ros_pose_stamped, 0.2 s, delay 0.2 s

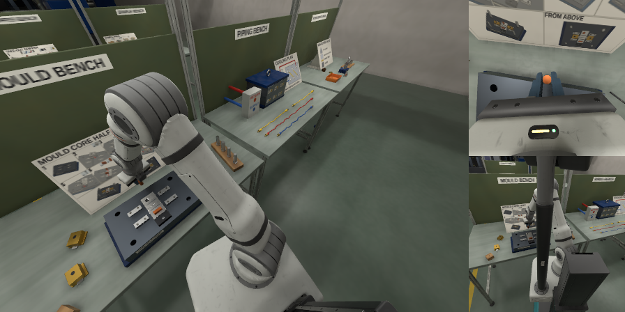R 568 302 109, 32 19 -93, 53 -85 0, 17. Base. Head -29 47. Camera -6 112 714, 60 -33 -73, -48 -88 0
pose: {position: {x: 0.5677, y: 0.3020, z: 0.1091}, orientation: {x: -0.944, y: -0.269, z: -0.185, w: 0.051}}
gripper: {position: 0.0165}
base: {forward: 0.0000, left: 0.0000, turn_left: 0.000}
head: {pan: -0.501, tilt: 0.818}

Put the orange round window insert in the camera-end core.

pose: {position: {x: 0.4902, y: 0.2951, z: 0.1341}, orientation: {x: -0.944, y: -0.270, z: -0.183, w: 0.050}}
gripper: {position: 0.0001}
base: {forward: 0.0000, left: 0.0000, turn_left: -0.001}
head: {pan: -0.500, tilt: 0.820}
